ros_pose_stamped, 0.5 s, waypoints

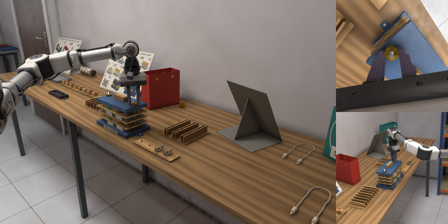R 805 -40 154, -1 -1 -100, -79 61 0, 26. Base. Camera -11 -850 550, 74 56 -37, 60 -80 -1
pose: {position: {x: 0.8050, y: -0.0397, z: 0.1536}, orientation: {x: 0.440, y: -0.898, z: 0.002, w: 0.005}}
gripper: {position: 0.0258}
base: {forward: 0.0000, left: 0.0000, turn_left: 0.000}

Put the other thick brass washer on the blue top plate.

pose: {position: {x: 0.8043, y: -0.0394, z: 0.1480}, orientation: {x: 0.442, y: -0.897, z: 0.002, w: 0.004}}
gripper: {position: 0.0001}
base: {forward: -0.0001, left: 0.0003, turn_left: 0.000}
